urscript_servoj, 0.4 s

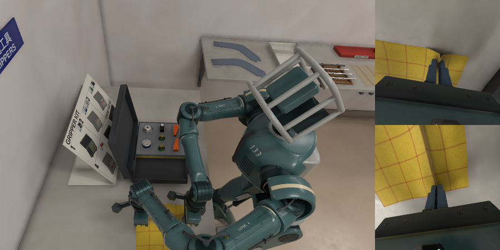R joints 93 -17 -101 87 -96 80 -77, 330 171 35, 17 1 -98, 4 -100 0, 2. L joints 103 37 -116 95 99 -71 57, 486 180 33, 0 0 -100, 4 -100 0, 7. Torso joints 312. Base. Camera 403 620 999, -6 -70 -71, -100 -1 9
servoj([1.6300, -0.2914, -1.7620, 1.5212, -1.6776, 1.4008, -1.3489]) # right
rq_move(250) # right
servoj([1.7895, 0.6456, -2.0180, 1.6614, 1.7243, -1.2437, 0.9921]) # left
rq_move(239) # left
set_torso([0.312])
set_base([0.000, 0.000, 0.0000])

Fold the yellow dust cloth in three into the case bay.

servoj([1.6894, -0.2704, -1.6940, 1.5392, -1.6243, 1.4537, -1.3653]) # right
rq_move(255) # right
servoj([1.8437, 0.6524, -1.9740, 1.6647, 1.7699, -1.3195, 0.9844]) # left
rq_move(242) # left
